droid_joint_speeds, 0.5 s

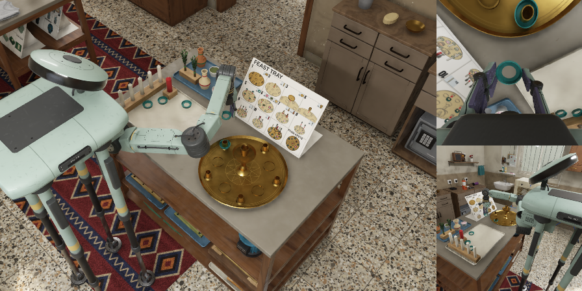R joints 68 102 -82 95 -78 96 -31, 720 -169 913, 0 0 -100, -87 50 0, 50. Torso joints 617. Base. Camera -315 -1086 2377, 46 43 -78, 69 -73 1

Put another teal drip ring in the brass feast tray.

[0.06, -0.05, -0.01, -0.55, -0.12, 0.09, -1.39, 0.66, 0.000, 0.000, 0.000, 0.000]
